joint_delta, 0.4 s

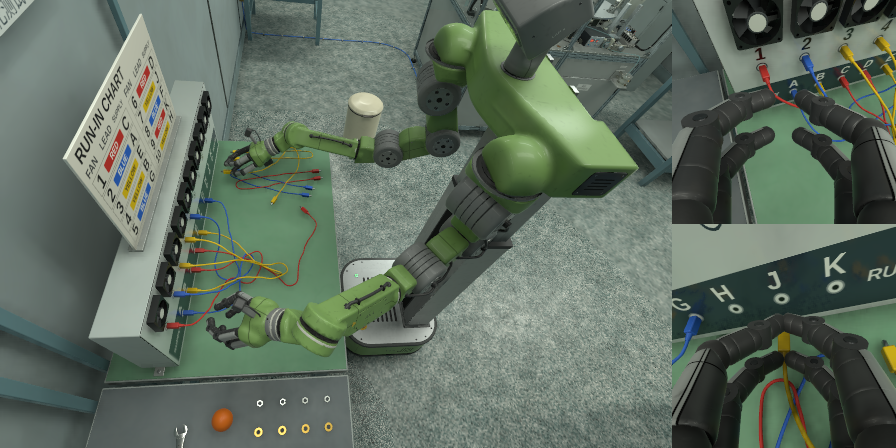R joints 10 -24 72 49 38 -46 89, 679 -228 68, 86 14 -48, 1 -97 -26, 0, tips 18 -4 145, 18 4 146, -18 8 146, -18 -8 146. L joints 33 -20 94 40 70 -92 70, 619 349 218, 78 -29 -56, -34 -94 0, 15, tips 18 16 147, 18 -15 146, -18 -16 146, -18 16 146. Torso joints 697. Base. Camera 472 592 941, -13 -55 -82, -99 7 11

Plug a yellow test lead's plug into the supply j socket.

R493554483460488499512500t500531477i500455461m500455462r500545462 L500501499499500500500499t500500500m500500500r500500500 B500500500
